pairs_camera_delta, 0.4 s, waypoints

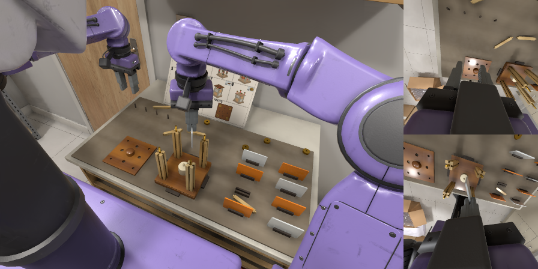R -27 -25 536, -3 71 71, 100 -1 6, 2. L -260 -168 728, -4 70 71, 92 31 -26, 40. Base. Camera 626, 3 -70 -71

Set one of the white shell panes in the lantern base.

R: position x=-71 y=-13 z=+20 rotation rx=-0.6 ry=+17.2 rz=+17.8 grip=-2 | L: position x=+0 y=+0 z=+0 rotation rx=+0.0 ry=+0.1 rz=-0.1 | base forward=+0 left=+0 turn_left=+0.0
